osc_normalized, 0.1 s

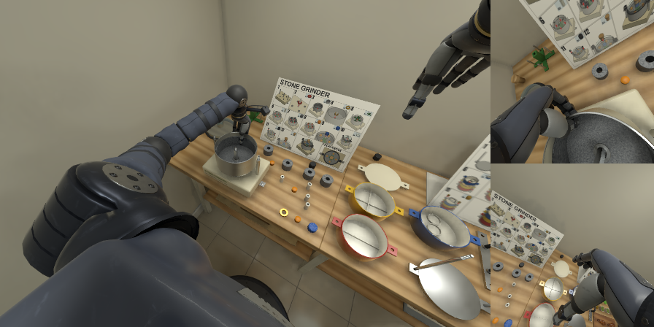R 551 4 482, 0 0 -100, 100 0 0, 96, tips 15 -12 123, 21 106 124, 4 106 125, -13 107 122, -28 104 102. L 530 423 117, -38 -9 -92, -87 -32 39, 1, tips 15 -43 123, 19 -59 125, 5 -59 125, -12 -51 119, -27 -55 109. Base. Head 40 52. Camera 109 50 673, 48 40 -78, 64 -77 0

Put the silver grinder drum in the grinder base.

[0.000, 0.000, 0.000, 0.000, 0.000, 0.000, -1.00, 0.000, 0.000, 0.000, 0.000, 0.000, 0.000, 0.000, 0.000, 0.000, 0.000, 0.000, 0.000, 0.000, 0.000, 0.000, -0.003, 0.002, -0.012, 0.000, 0.000, 0.000, 1.00, 0.000, 0.000, 0.000, 0.000, 0.000, 0.000, 0.000, 0.000, 0.000, 0.000, 0.000, 0.000, 0.000, 0.000, 0.000, 0.000, 0.000, 0.000, 0.000, 0.000]
